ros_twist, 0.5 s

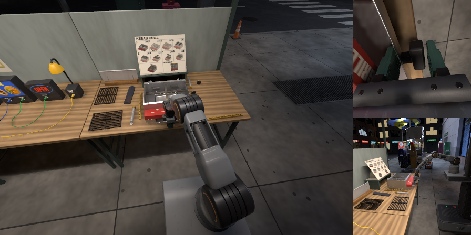R 604 118 32, 0 0 -100, -100 -1 0, 47. Base. Head -8 50. Camera 16 156 802, 64 -9 -77, -14 -99 0

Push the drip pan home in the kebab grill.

twist: {linear: {x: 0.000, y: 0.000, z: 0.027}, angular: {x: 0.00, y: 0.00, z: 0.00}}
gripper: {position: 0.047}
cmd_vel: {linear: {x: 0.000, y: 0.000}, angular: {z: 0.000}}
head: {pan: 0.00, tilt: 0.00}
